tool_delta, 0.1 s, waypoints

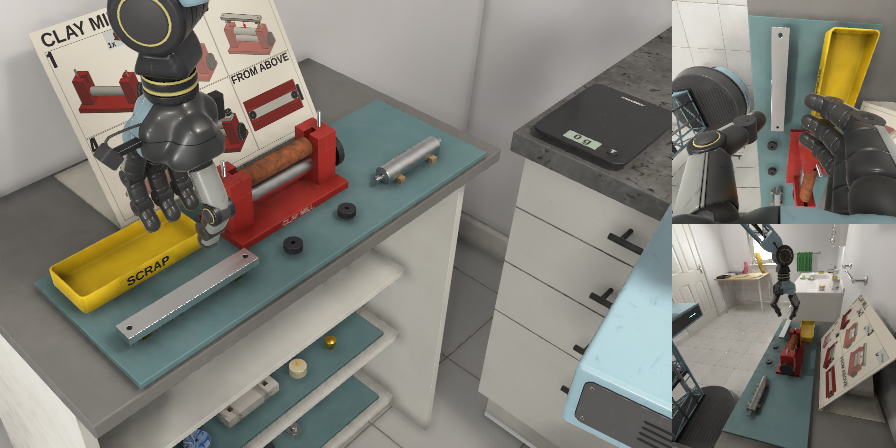R -175 592 732, -1 100 0, -72 -1 70, 47, tips 0 -37 176, 30 34 178, 0 34 178, -30 34 178. Camera 736, 1 63 77, 100 -1 0

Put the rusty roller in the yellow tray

R446517473501499500501t500500500m500499500r500500500
